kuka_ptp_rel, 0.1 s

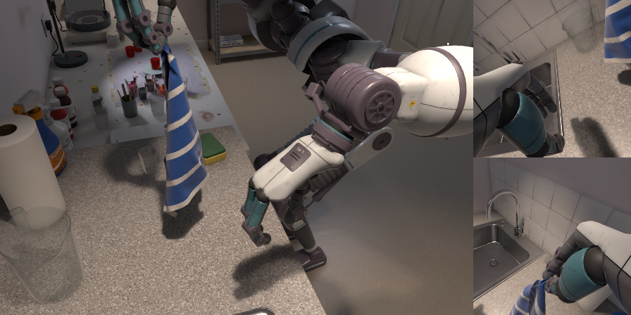R joints 164 -12 -81 65 -82 68 -114, 599 482 564, -8 34 -94, 89 44 8, 0, tips 20 50 152, 31 65 155, 7 58 151. L joints 97 123 -50 112 102 -61 12, 454 704 318, 1 1 -100, -97 -26 -2, 40, tips 21 -28 153, 30 -88 155, 6 -89 155. Torso joints 285. Camera 650 1127 832, -22 -75 -63, -96 28 1

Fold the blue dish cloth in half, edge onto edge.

R: PTP_REL {A1 0.20, A2 -0.47, A3 0.78, A4 -2.16, A5 0.91, A6 0.77, A7 -2.45}
L: PTP_REL {A1 -0.05, A2 -0.06, A3 -0.03, A4 -0.02, A5 -0.05, A6 0.03, A7 0.03}
L: GRIP(40.0)
